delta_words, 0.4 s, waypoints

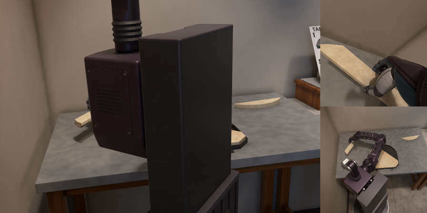R -271 442 1317, -5 100 -8, -94 -2 35, 43, tips 13 13 105, 17 69 105, 3 69 106, -10 69 102, -23 64 92. Base. Camera 527, -2 32 95, 100 5 0

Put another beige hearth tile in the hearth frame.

R right 106 up 3 near 9 tipnear 3 cw 26 close 15t500536488i501478496m500487497r500495499l500500500 B500500500
